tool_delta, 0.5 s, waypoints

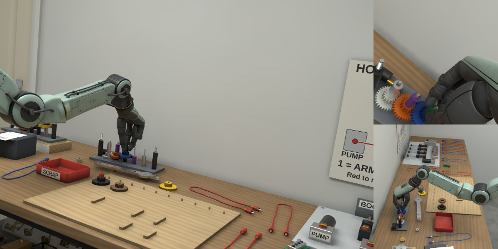R -183 364 1529, 0 100 0, 40 0 92, 4, tips 20 45 148, 31 70 150, 8 65 150, -13 51 67. Base. Camera 439, 2 17 99, 99 -12 0

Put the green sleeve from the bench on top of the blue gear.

R500500500500500500502t500499500i500501500m500501500r500499501 B500500500
